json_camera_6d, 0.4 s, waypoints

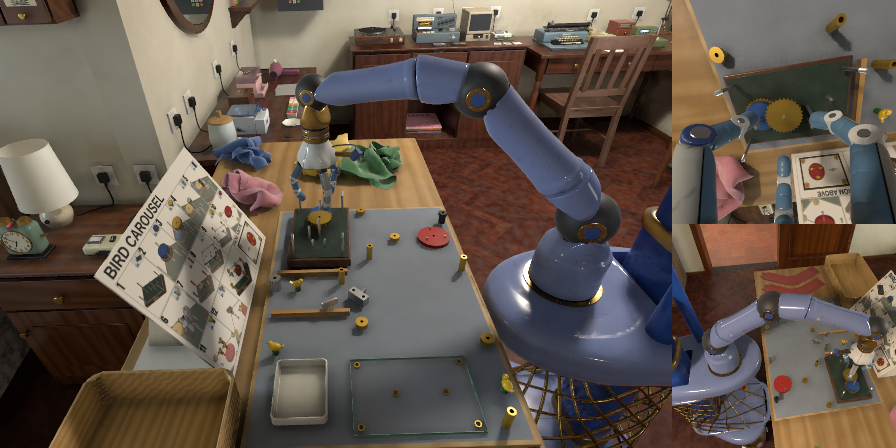R -40 -67 982, 3 81 58, -63 47 -62, 67, tips 0 -42 147, 36 21 147, -36 21 147. Base. Camera 648, -3 -81 -58
{"arm": {"position": [-0.040, -0.067, 0.982], "rotation": [0.779, 0.348, -0.521, -0.626, 0.468, -0.623], "gripper": 0.067, "thumb": [0.000, -0.042, 0.147], "index": [0.036, 0.021, 0.147], "middle": [-0.036, 0.021, 0.147]}, "base": [0.000, 0.000, 0.000]}

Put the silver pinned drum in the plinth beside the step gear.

{"arm": {"position": [-0.042, -0.117, 0.947], "rotation": [0.779, 0.347, -0.522, -0.626, 0.469, -0.623], "gripper": 0.067, "thumb": [0.000, -0.042, 0.147], "index": [0.036, 0.022, 0.147], "middle": [-0.036, 0.020, 0.147]}, "base": [0.000, 0.000, 0.000]}
